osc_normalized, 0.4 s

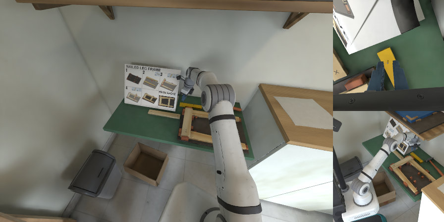R 672 414 894, 1 15 -99, 100 -6 0, 15. Base. Head 29 47. Camera -7 189 1508, 60 33 -73, 49 -87 0

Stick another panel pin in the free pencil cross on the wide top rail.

[-0.005, 0.008, -0.028, 0.000, 0.000, 0.000, 0.73, 0.000, 0.000, 0.000, 0.000, 0.000]
